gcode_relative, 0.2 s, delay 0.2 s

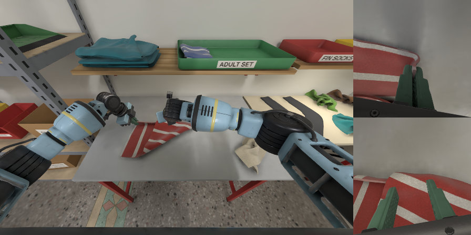R 634 55 850, 58 22 -78, 36 -93 1, 43. L 648 231 797, 25 -28 -93, 97 1 25, 3. Base. Head 0 46. Camera 199 0 1299, 70 0 -72, 0 -100 0

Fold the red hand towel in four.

T1 G91 G1 X-8.8 Y22.8 Z-5.2 A-0.4 B1.0 C-3.4 S35.1
T2 G91 G1 X-0.4 Y2.4 Z-1.2 A-4.7 B-0.1 C-1.3 S1.9
